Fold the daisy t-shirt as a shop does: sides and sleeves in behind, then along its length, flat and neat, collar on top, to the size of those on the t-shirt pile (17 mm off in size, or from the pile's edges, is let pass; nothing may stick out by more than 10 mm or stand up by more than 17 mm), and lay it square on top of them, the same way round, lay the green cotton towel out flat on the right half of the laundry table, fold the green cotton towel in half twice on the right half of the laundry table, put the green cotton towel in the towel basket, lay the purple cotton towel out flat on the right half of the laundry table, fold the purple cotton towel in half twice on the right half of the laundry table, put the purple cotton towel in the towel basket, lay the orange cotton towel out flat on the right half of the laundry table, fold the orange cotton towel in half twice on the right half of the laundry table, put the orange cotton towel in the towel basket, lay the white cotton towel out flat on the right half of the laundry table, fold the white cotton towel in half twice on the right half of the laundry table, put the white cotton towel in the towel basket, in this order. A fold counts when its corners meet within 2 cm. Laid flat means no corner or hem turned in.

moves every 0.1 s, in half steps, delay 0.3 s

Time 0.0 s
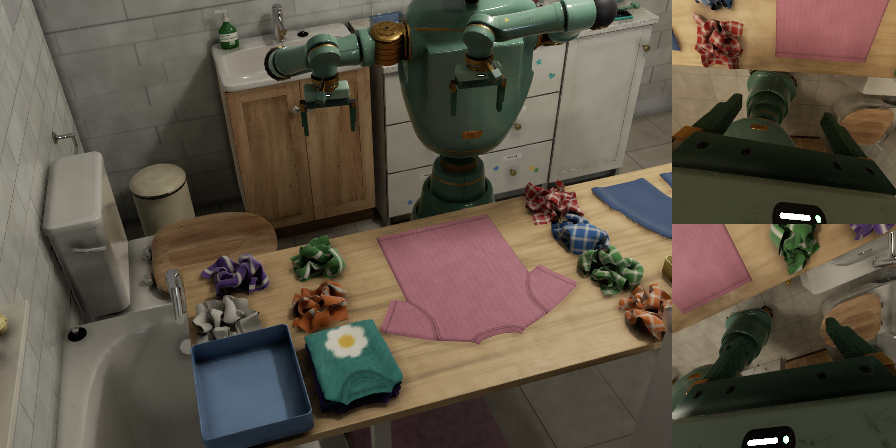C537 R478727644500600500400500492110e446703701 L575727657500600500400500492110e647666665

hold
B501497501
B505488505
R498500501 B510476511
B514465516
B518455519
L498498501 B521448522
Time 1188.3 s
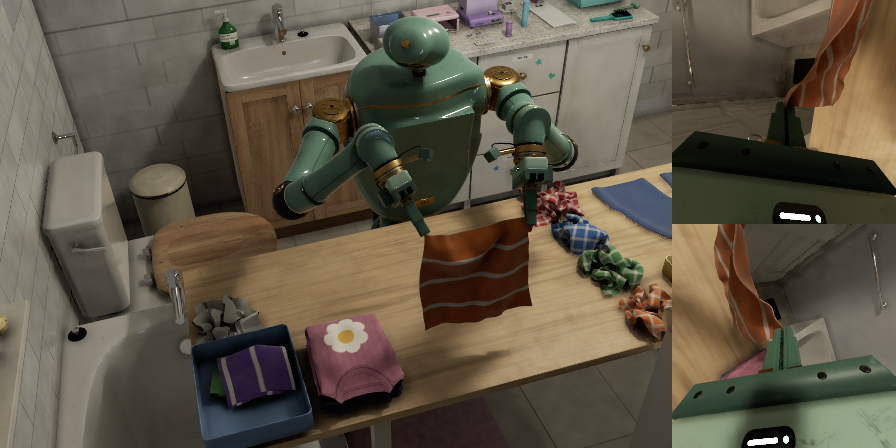C537 R528725531543564436503428430002e455738586 L583725533493569428497572570002e619736616

hold
hold
hold
hold
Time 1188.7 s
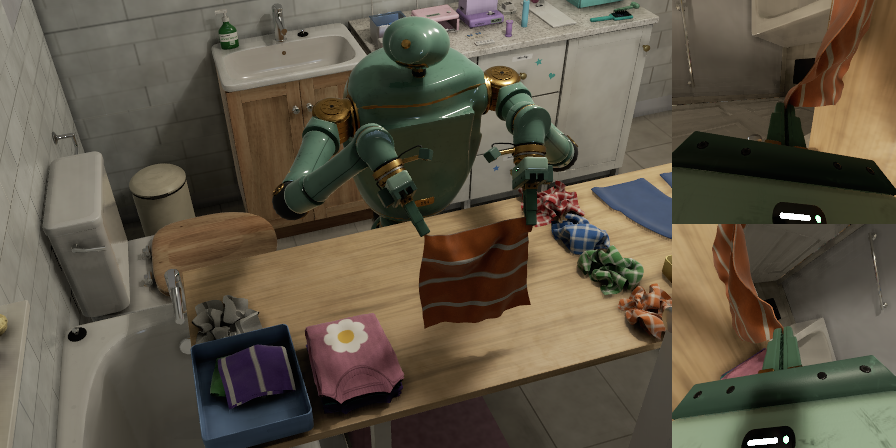C537 R528725531543564436503428430002e455738586 L583725533493569428497572570002e619736616

hold
hold
hold
hold
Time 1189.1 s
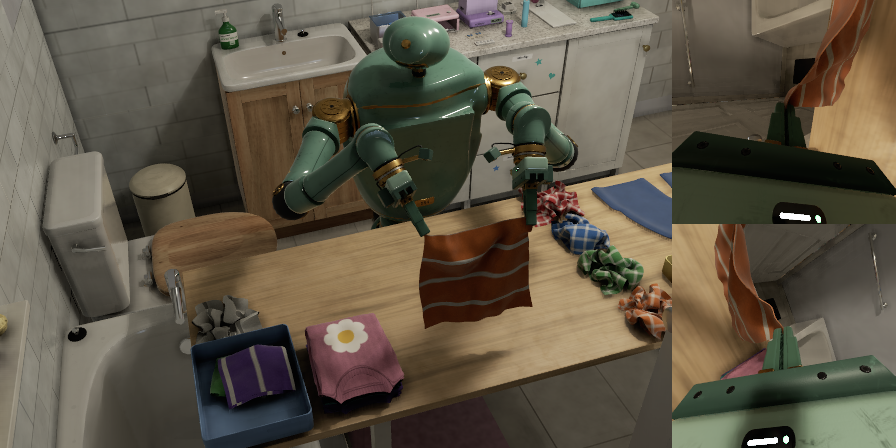C537 R528725531543564436503428430002e455738586 L583725533493569428497572570002e619736616

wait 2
R501506498500500500507 L503506497500500500507
R503512495500502500500 L506516492
R505518495499502502500 L508524485
R507522496499502502500 L509526481500502500500
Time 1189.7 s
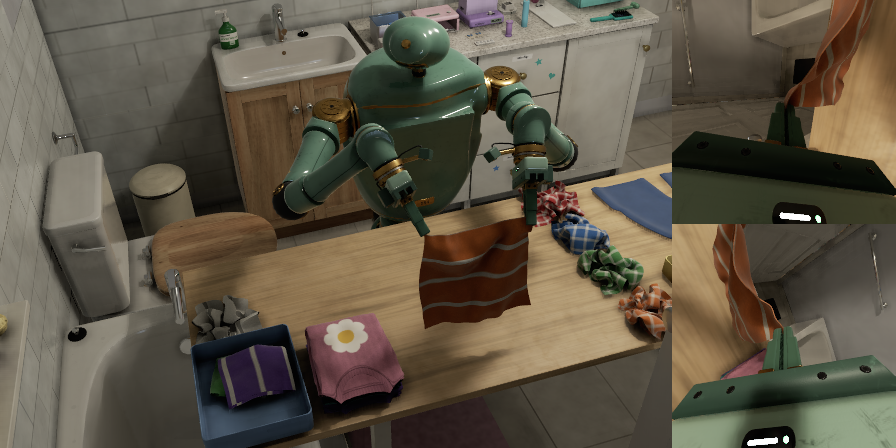C537 R528725531543564436503428430002e455738586 L583725533493569428497572570002e619736616

R507526496501504502500 L509530481
R508528498501504502500 L512532484498502501500
R504530499501504502500 L510536491
R502532501 L503536497
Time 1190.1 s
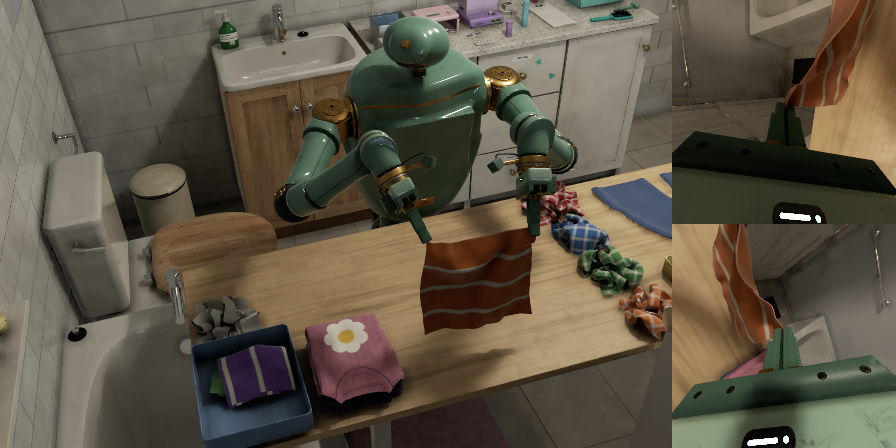C537 R529729529541564435503428430002e456740587 L584731530492570429497571570002e620738616

R499532504501502502500 L500534500500502500500
R498532507501504502500 L501534502
R499534511502504499500e496524507 L504534507500502500500
R500534515504504499500e496524507 L503532512500504500500
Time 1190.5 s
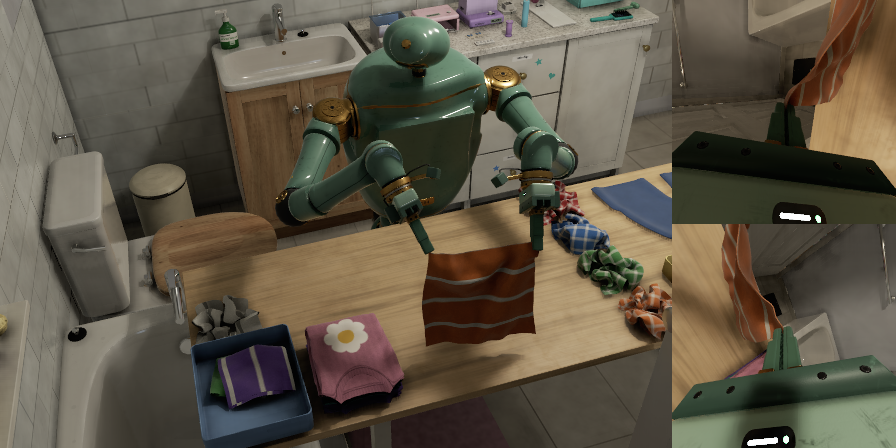C537 R530736529539565435502429430002e456744587 L586739528491569428498572569002e621743617

R500530521504504501500 L501530518502504501500
R499524525505504503500 L501524525
R498522532505502503500 L500522531502502499500
R502522537507502502500 L499522534504502499500e510528514
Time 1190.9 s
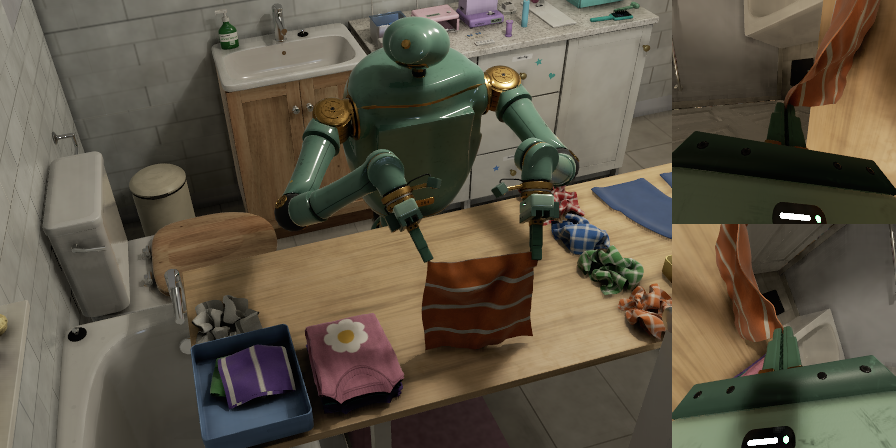C537 R530744531537566435500430429002e455749589 L586746529490569429499572570002e623748619

R503522539507504502500 L499522534
R501522541507504502500 L501522535502502499500
R500524544507504502500 L504522536502504499500
R500526544507504502500 L504524538
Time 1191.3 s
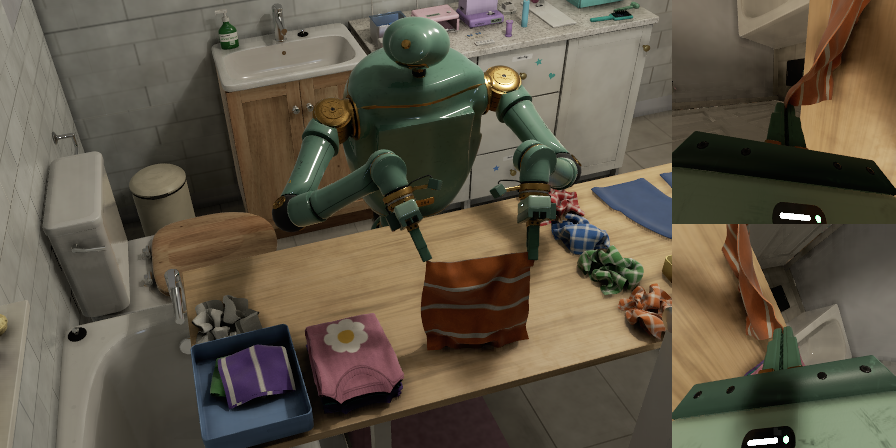C537 R530749538535569437499433426002e453750590 L586751535489571430500570571002e626754622

R501530541507502502500 L504530536504502501500
R504532543509502502500 L502536537506502500500
R504536545509504502500 L501538539
R504534543507504502500 L501538539504502499500
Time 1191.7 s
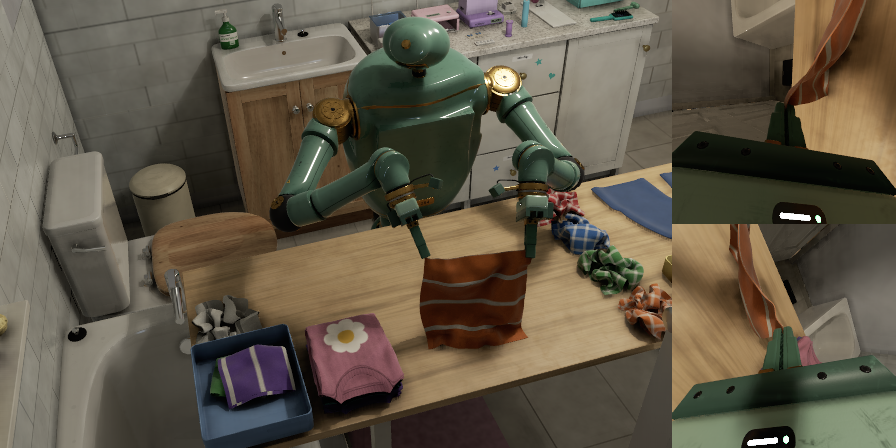C537 R530754547532572439498436423002e451750591 L587756543488571431501570572002e630759626

R503536541507504504500 L501536539504502501500
R501536539507504504500 L501536541504502501500
R503538539509504502500 L503538541504502499500
R503538539509502502500e504518505 L503538539504502499500
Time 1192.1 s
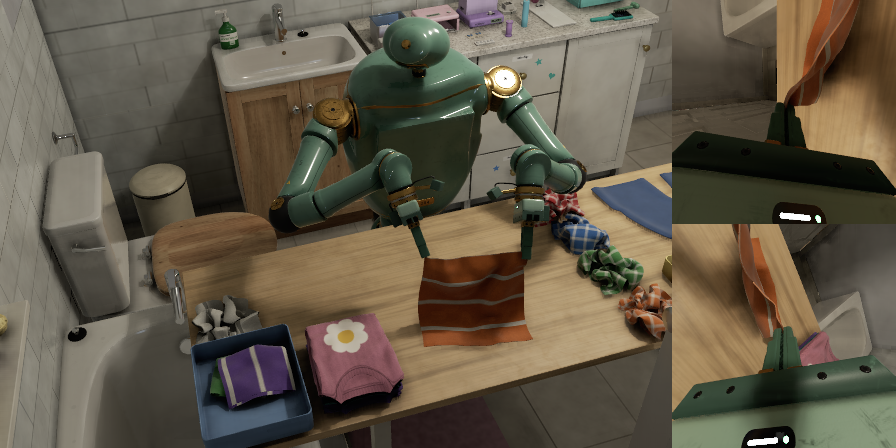C537 R531762556529576442496440420002e450752591 L588765551487573433502568574002e634765632

R503538539509502504500e507518504 L500538535504502501500
R504538538509504504500 L499540534504502501500
R505530532 L501532527
R503520524504502501500 L501522518
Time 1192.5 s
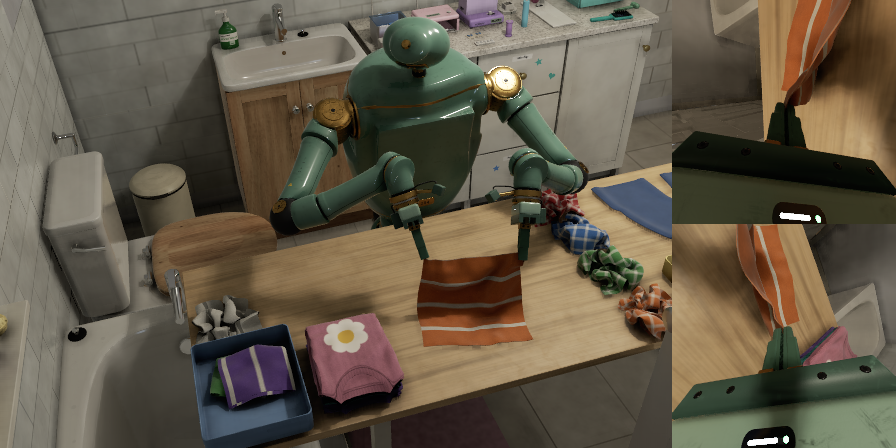C537 R532770564527580446496445417002e451755592 L588773560486575435503566575002e638770638

R499510513 L499510511
R499504504 Le496506501
hold
hold
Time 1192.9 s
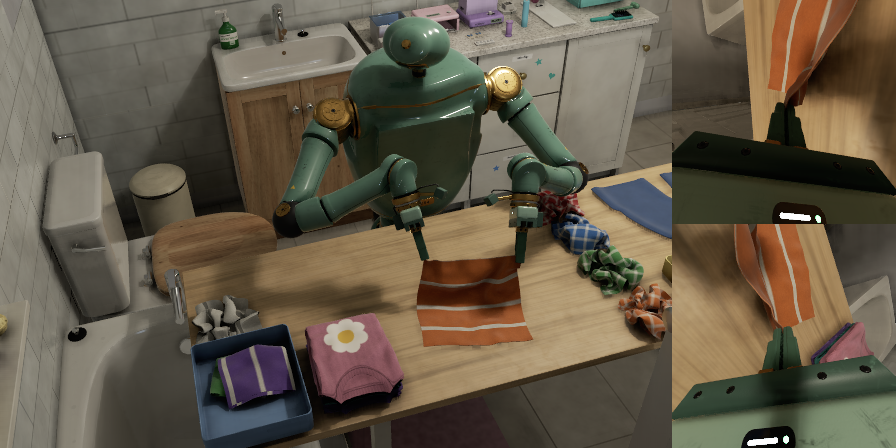C537 R533776570524582449494449414002e452757593 L588779565485576437504564576002e640775643

hold
hold
R500506506 L500508508502500499500
R498516515502500501500 L500516516504500499500
R498526523505500503500 L503526526504500499500
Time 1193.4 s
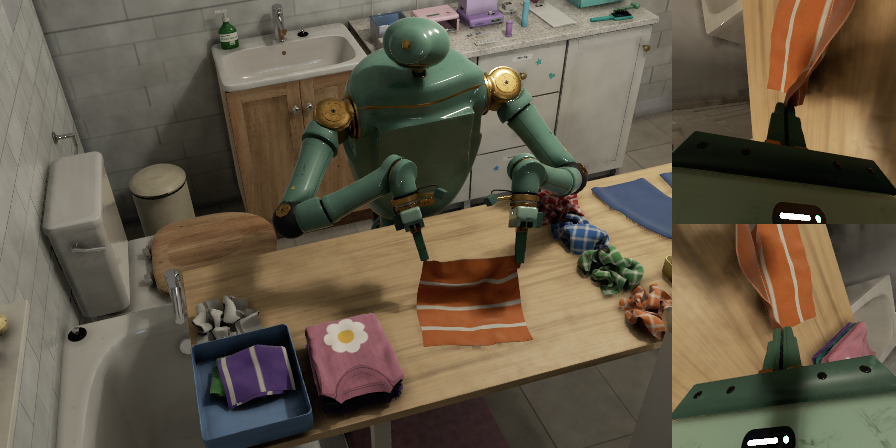C537 R533777570524583449494449414002e452757593 L588779565486576437504564576002e639775644

R498534530507500502500 L504532530506500500500
R498536532507500502500 L503536532508500500500
R499534534507502502500 L503536532506500500500
R499532534507500502500 L503536534506500500500
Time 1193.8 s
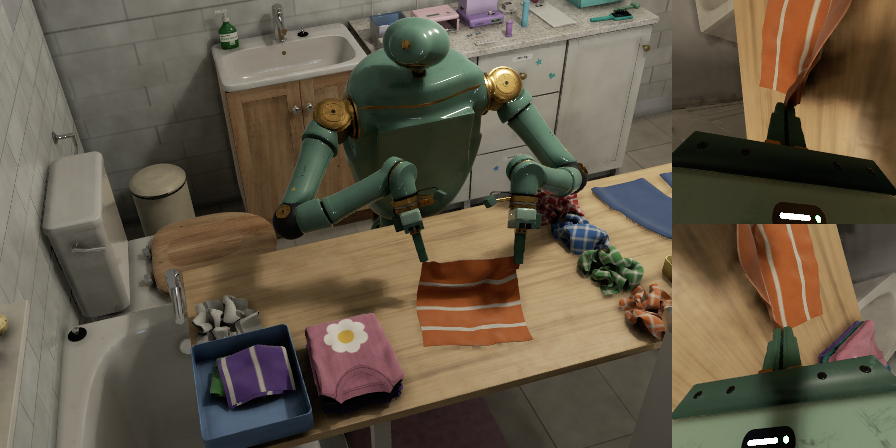C537 R532781573523584451495451413002e452759593 L589783569486578439504562578002e640777646

R499530534507500502500 L501534535508500500500
R499528534507500502500 L503532534508498498500
R499528534507500504500 L503532539508498498500
R499528534 L505530540508500500500e507512531
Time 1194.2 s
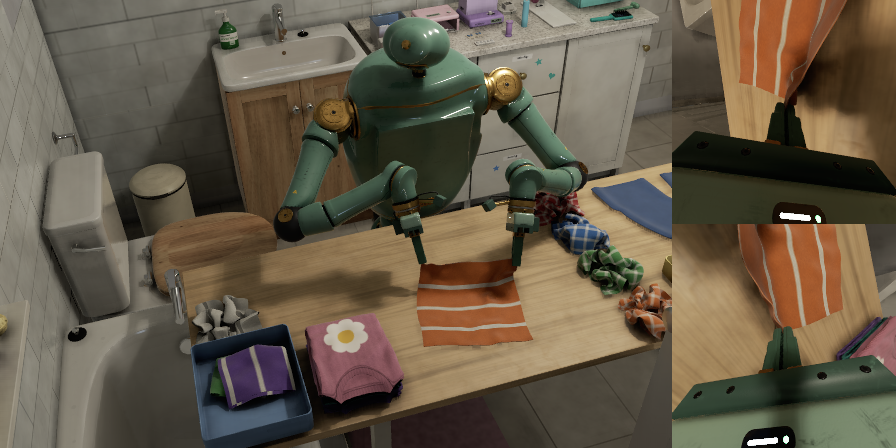C537 R532788580522587455495455411002e452762595 L590791576486581443504558581002e643780652

R501530533507502502500 L504528538508500500500
R500528531507502502500 L503524534508500500500
R499526527507500502500 L504520530506500500500
R501522525505500503500 L503516526506500500500
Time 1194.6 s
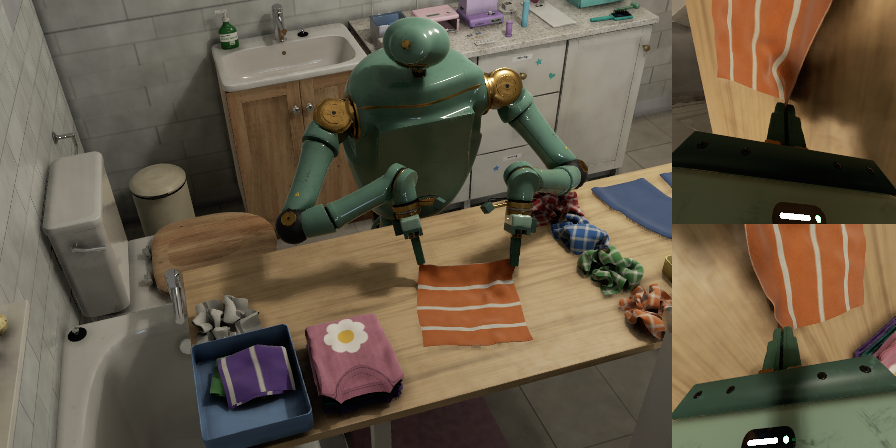C537 R532795587520589459496459409002e453765596 L591798583487584447503554584002e644782658

R500520523504500501500 L501512525
R502520522504500501500e505520511 L501512525504500499500
R502518522504500501500 L500510523506500500500
R502514516504500501500 L500506516
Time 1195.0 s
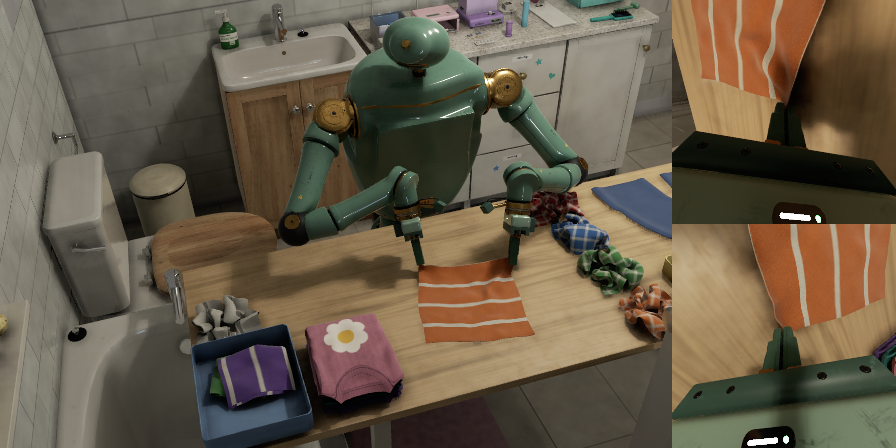C537 R532800593518591463496463407002e454768598 L591802590487586451503550587002e646783663

R501510510 L501504510504500499500
R500506506
hold
hold
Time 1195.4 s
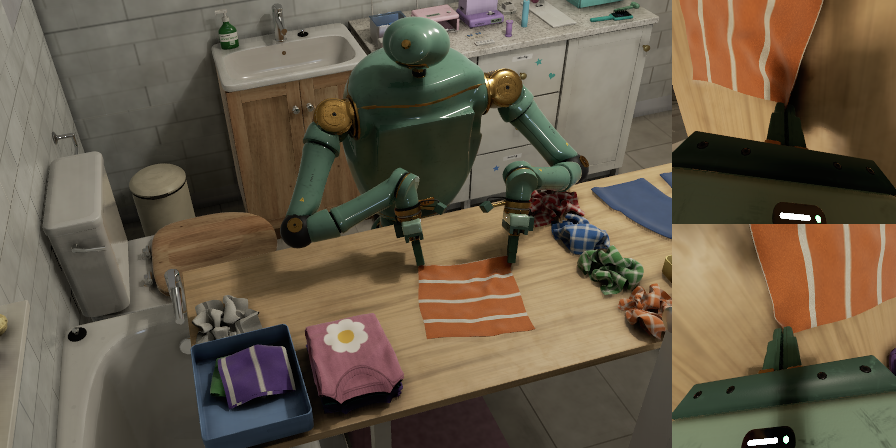C537 R533804596518592465496466406002e455771599 L591804594487588453503547588002e647783665

L501498502
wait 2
R501498502502500501522 L501498502500500500522
L499496504502500499500
R501496502504502501500 L500494508504500499500
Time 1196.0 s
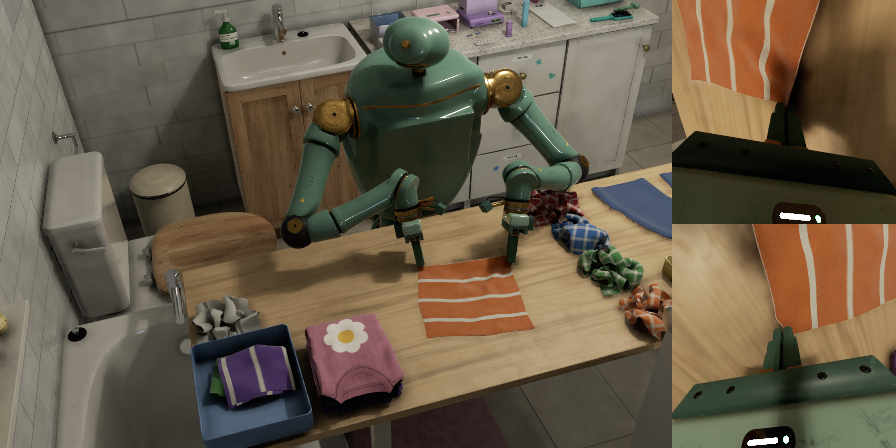C537 R533804597518592466496466406002e455772600 L591804594487588454503547588002e648783665

R499496504504502501500 L501494510506500498500
R500494506505500503500 L500492515510498497500
R501490510507500504500 L499490519513498496500
R503486510510502506500 L501486518515498496500
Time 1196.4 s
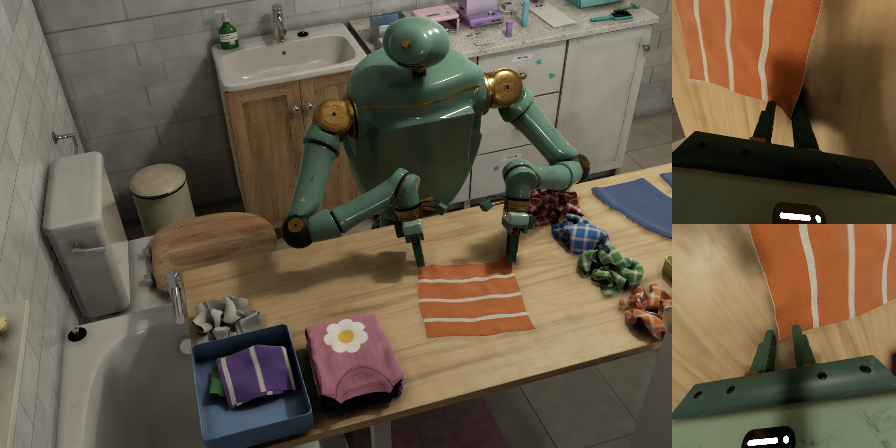C537 R533804597517593468495468405024e455771599 L592804595488589456504545589024e648782665

R503482510512502507500 L503482518519496493500
R502478508512500507500 L504478515521496492500
R502472506512498507500 L503472512521496494500
R501464498514498506500 L499464502522496496500
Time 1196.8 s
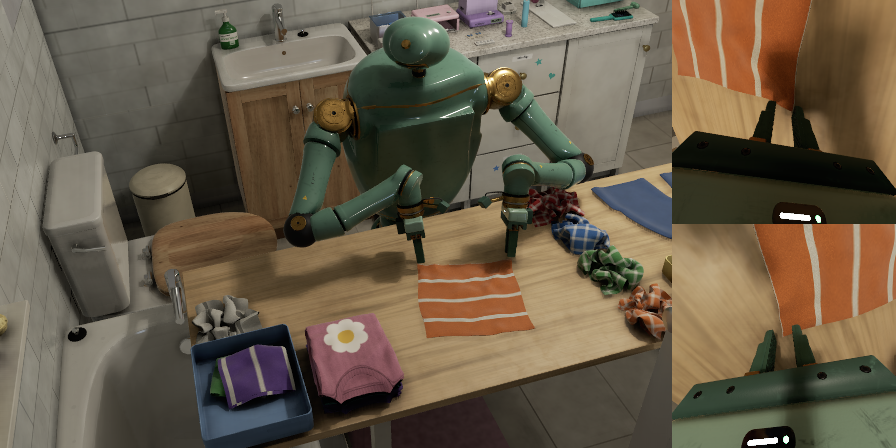C537 R533802599514595473496474404024e458768596 L592801599491593464503536593024e649779660

R501458487515498508500 L495456491522496496500
R498456480513498509500e509456479 L492454477519496495500
R497458476510500507500e506464484 L492458471515498496500
R498474484507500502500e502478493 L495474481
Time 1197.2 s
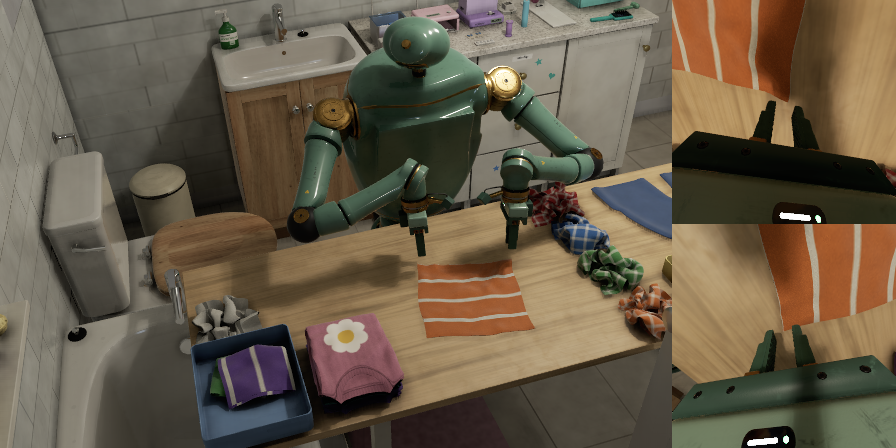C537 R534795599509598483498483401024e461760591 L592795600497598479502521598024e651769650

L498490494502500499500
R501498502500500500500
hold
L500498500
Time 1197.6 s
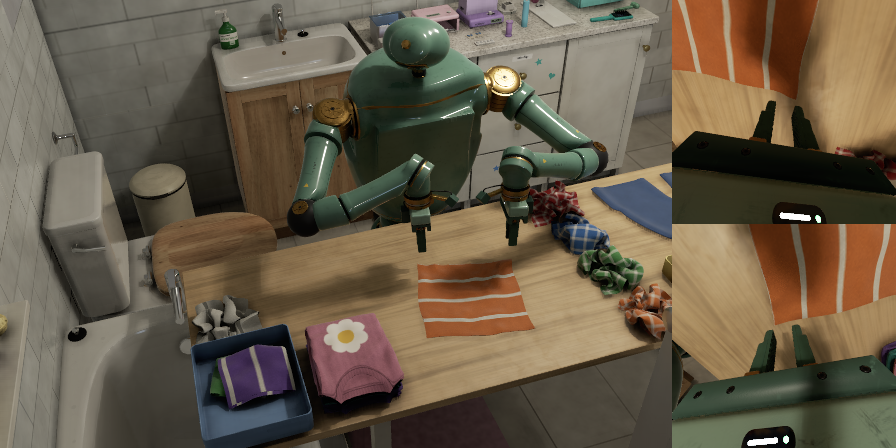C537 R533788595505599490499490401024e462752588 L591788595499599488501512599024e649757639

hold
R499498498500500500526 L499498498500500500526
R500498484502500501500 L500500484502498499500
R499498467503498503500 L499500467504498501500e481504483
R500500448505498503500 L498500447506498500500e470504473
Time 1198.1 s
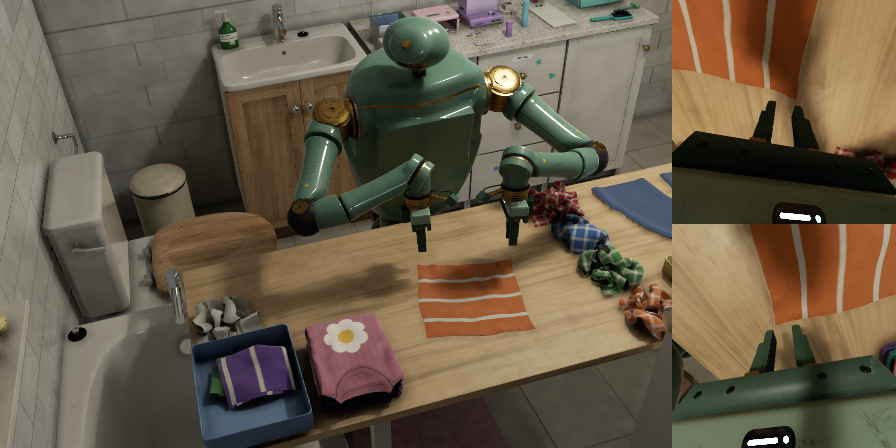C537 R533788595505599490499490401024e462752588 L591788596499599488501512599024e649757639

R503500435505498503500 L499502436508498500500e461500465
R503502429505498505500 L495502431508498500500e456496462
R503506429505498505500 L493504431508498500500e450498464
R500520432507498502500 L494514433506498500500
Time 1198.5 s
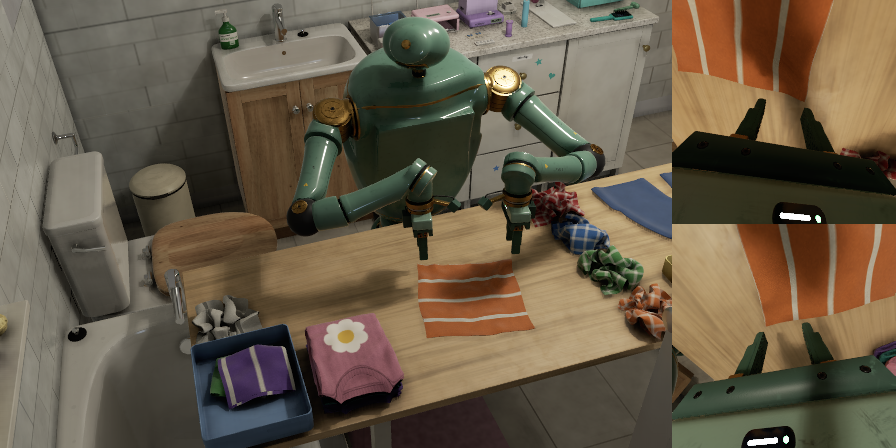C537 R533788588504600492500492400050e462752588 L591788589499600491499509600050e645757635

R497532438507500502500 L495524439504500501500
R497532451 L498530455502500499500
R497522468500500500500 L500524471502500499500
R498510484500500500500 L500514485
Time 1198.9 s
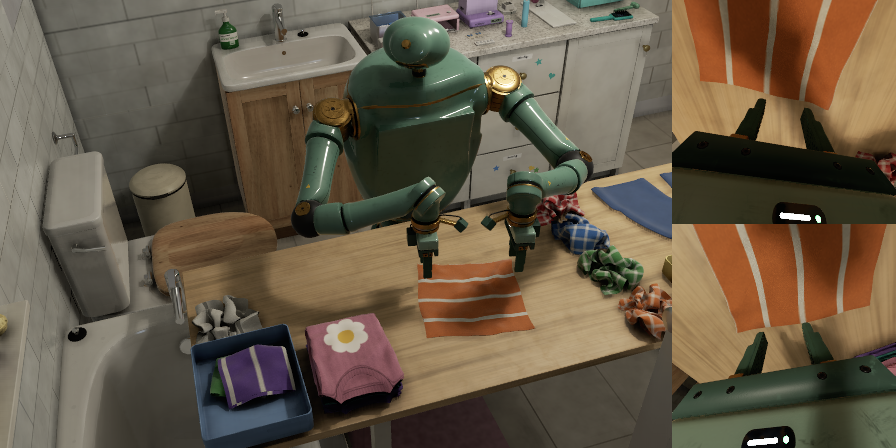C537 R534790573501600498502498400050e465754588 L589790574499600498498502600050e634757628

hold
L500500500498500499500
R501500502 L501498502
hold
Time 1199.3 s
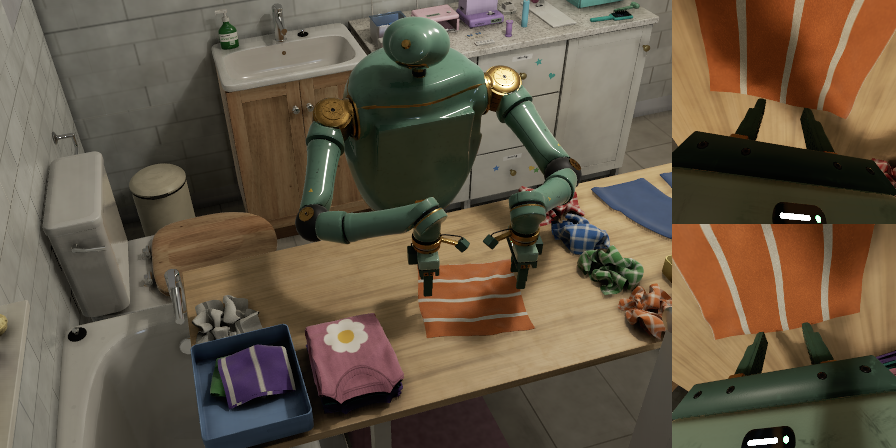C537 R533795565500600501501501400050e467757589 L589795567499600501498499600050e627759625

hold
hold
R501506502 L498508501
R501514502e504518507 L498520501
